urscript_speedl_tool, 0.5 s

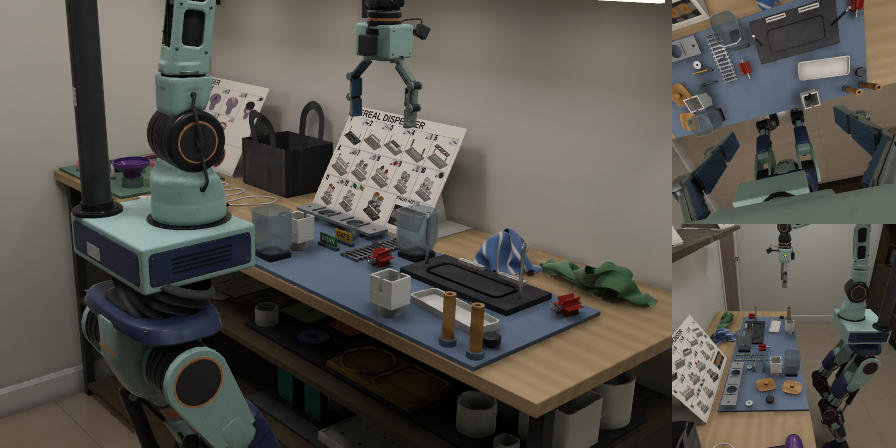R 90 304 1603, 0 100 0, 64 0 -76, 138. Base. Camera 669, 0 30 95, 100 -1 0

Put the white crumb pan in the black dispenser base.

speedl(in_tool([0.012, 0.048, 0.059, 0.00, 0.00, -0.41]), a=5)
rq_move(83)
set_base([0.000, 0.000, 0.000])
